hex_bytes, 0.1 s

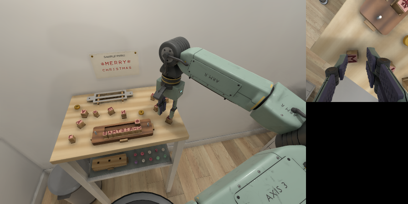R 56 408 380, -2 100 -3, -80 0 60, 34. Base. Camera 477, 0 68 73, 100 0 0

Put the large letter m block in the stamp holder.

7DD7DB8347FF7F17B8BEA800800800
